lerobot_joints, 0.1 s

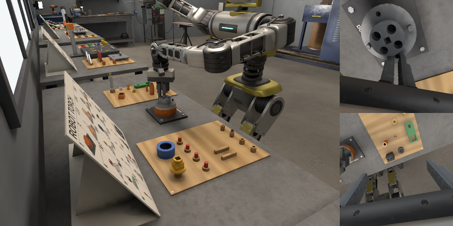R joints 135 60 -102 103 -62 112 -124, 368 -292 1141, 0 0 -100, -17 -99 0, 110. L joints 79 6 -88 85 79 -90 -48, 416 -44 850, 0 0 -100, 80 -60 0, 9. Torso joints 367. Base. Camera 814 836 1236, -40 -81 -44, -89 45 -2
{"right_j1.pos": 134.8, "right_j2.pos": 59.8, "right_j3.pos": -101.6, "right_j4.pos": 102.6, "right_j5.pos": -61.6, "right_j6.pos": 111.6, "right_j7.pos": -124.3, "right_grip.pos": 100, "left_j1.pos": 78.9, "left_j2.pos": 6.2, "left_j3.pos": -88.1, "left_j4.pos": 85.5, "left_j5.pos": 79.0, "left_j6.pos": -89.9, "left_j7.pos": -47.6, "left_grip.pos": 8, "t1.pos": 366.9, "forward.pos": 0.0, "left.pos": 0.0, "turn_left.pos": 0.0}

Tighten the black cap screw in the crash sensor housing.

{"right_j1.pos": 134.8, "right_j2.pos": 59.7, "right_j3.pos": -101.6, "right_j4.pos": 102.6, "right_j5.pos": -61.6, "right_j6.pos": 111.6, "right_j7.pos": -124.3, "right_grip.pos": 100, "left_j1.pos": 77.9, "left_j2.pos": 5.9, "left_j3.pos": -86.8, "left_j4.pos": 84.7, "left_j5.pos": 78.0, "left_j6.pos": -90.9, "left_j7.pos": -30.8, "left_grip.pos": 22, "t1.pos": 366.9, "forward.pos": -0.1, "left.pos": 0.0, "turn_left.pos": 0.0}
